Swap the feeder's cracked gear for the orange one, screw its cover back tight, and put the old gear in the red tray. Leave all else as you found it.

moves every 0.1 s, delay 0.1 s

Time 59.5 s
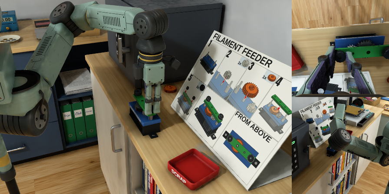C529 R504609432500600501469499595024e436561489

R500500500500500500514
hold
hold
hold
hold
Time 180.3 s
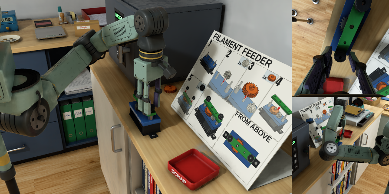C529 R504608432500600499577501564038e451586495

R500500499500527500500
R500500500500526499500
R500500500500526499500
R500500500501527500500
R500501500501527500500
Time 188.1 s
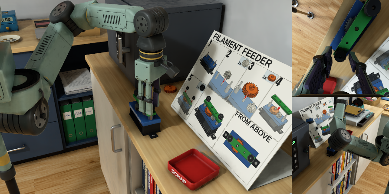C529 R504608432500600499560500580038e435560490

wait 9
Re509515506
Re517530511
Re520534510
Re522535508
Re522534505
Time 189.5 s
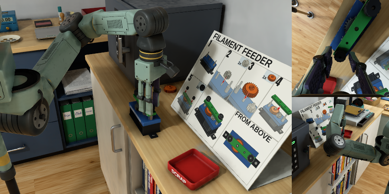C529 R504608432500600499560501580038e441570493

Re523534503
Re518526501
hold
hold
hold
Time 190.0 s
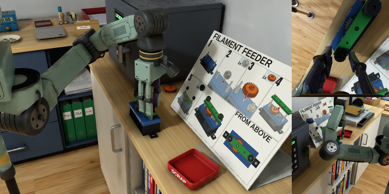C529 R504608432501600499560500580038e450585495

R500500500500504500500
R500500500500514500500
R500500500500521500500
R500500500500524500500
R500500500500524500500
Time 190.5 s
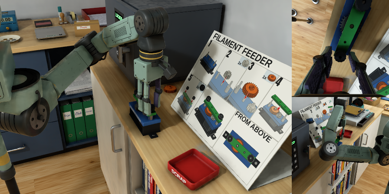C529 R504608432500600499576500565038e452587495

R500500500500523500500
R499500500500523500500
R499500500500524499500
R500500500500523499500
R500500500500523500500
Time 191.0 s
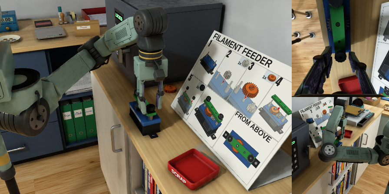C529 R504608432501600499597499526038e454591494

R500500499501523500500
R500500500501523500500
R500500500500519500500
R500500500500510500500
hold
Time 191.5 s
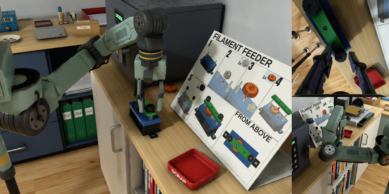C529 R504608432500600499599499488038e454591494

hold
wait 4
R500500500500500500462
hold
hold
hold
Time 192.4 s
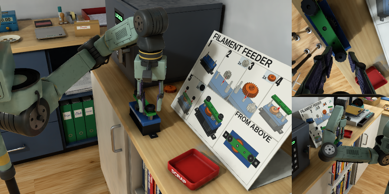C529 R504608432500600499599499487033e454590494

hold
hold
hold
hold
hold
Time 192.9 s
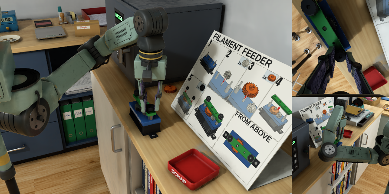C529 R504608432501600499599499487024e454590494

hold
hold
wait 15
R500500500500493500500
R500500500500479500500
R500500500499468500500
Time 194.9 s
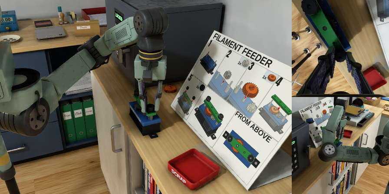C529 R504608432501600500600499491024e454590494

R500500500499464500500
R500500500500464500500
R500500500500463500500
R500500500500464501500
R500500500499464501500
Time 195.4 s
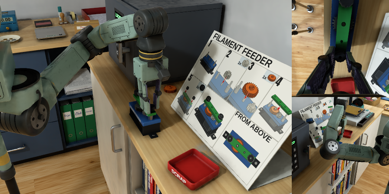C529 R504608432501600500585500553024e448581495

R500500500500464500500
R500500500500464500500
R500500500500464500500
R500500500500464500500
R500500500500465500500
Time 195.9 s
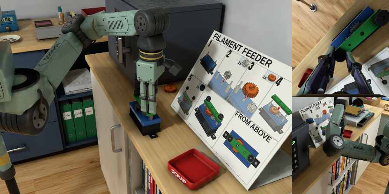C529 R504608432500600500533500594024e442571493

R500500500499464500500
R500500500499464500500
R500500500500465500500
R500500500500465500500
R500500500500500500500
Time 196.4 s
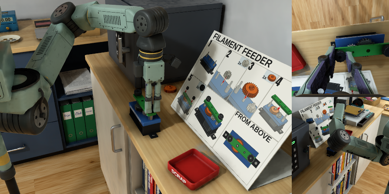C529 R504608432500600499467501594024e436560490

hold
hold
hold
hold
R500500500500500500514
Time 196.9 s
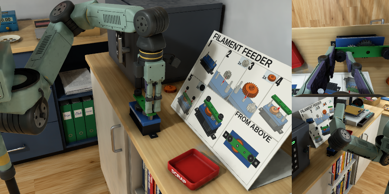C529 R504608432500600499467501594024e436560490

hold
hold
hold
hold
hold
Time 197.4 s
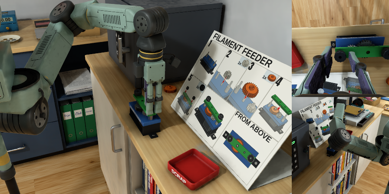C529 R504608432500600499467501594038e436560490

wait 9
Re509515506
Re517529511
Re520534510
Re521534507
Re522534505
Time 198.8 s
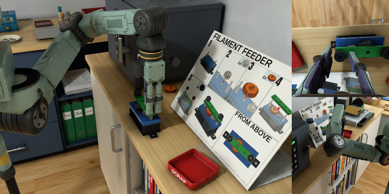C529 R504608432500600499467501594038e441570493

Re522533503
Re518527501
hold
hold
hold
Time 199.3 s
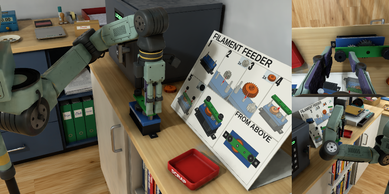C529 R504608432500600499467501594038e450585495

R500500500500505500500
R500500500500517500500
R500500500500527500500
R500500500500530500500
R500500500500531499500
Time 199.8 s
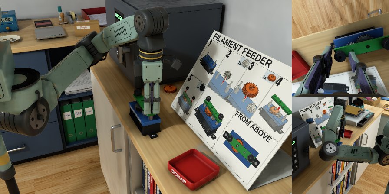C529 R504608432500600499494501600038e452587495

R500500500500531499500
R500500499501531500500
R500500499501530500500
R500500500500530500500
R500500500500531500500
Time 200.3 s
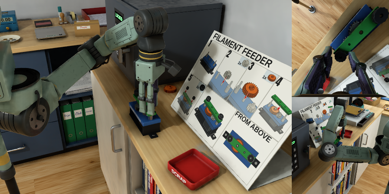C529 R504608432501600500549500587038e454590494

R500500500500531500500
R500500500500531500500
R500500500500530499500
R500500500500530499500
R500500500500531500500
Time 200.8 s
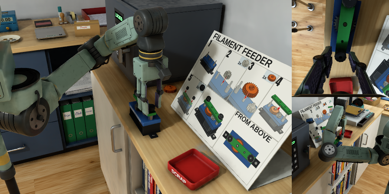C529 R504608432501600499589499545038e454591494

R500500500500530500500
R500500500500531500500
R500500500500530500500
R500500500500530500500
R500500500500531499500
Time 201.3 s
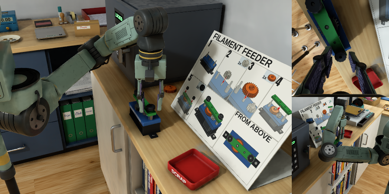C529 R504608432500600499599499489038e454591494

R500500500500530499500
R500500500500530500500
R500500500500530500500
R500500500500531500500
R500500500501531500500
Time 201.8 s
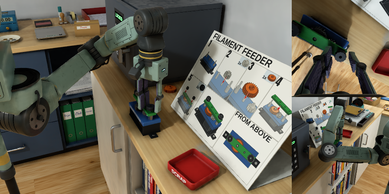C529 R504608432501600498577498437038e454591494

R500500500501530499500
R500500500500530499500
R500500500500526500500
R500500500500514500500
R500500500500504500500
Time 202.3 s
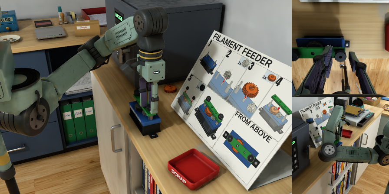C529 R504608432500600499536499407038e454591494

hold
hold
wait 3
R500500500500500500462
hold
hold
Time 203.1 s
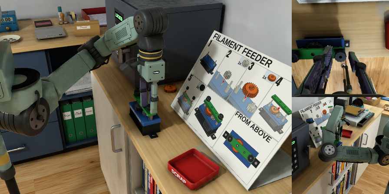C529 R504608432501600499535499406035e454591494

hold
hold
hold
hold
hold
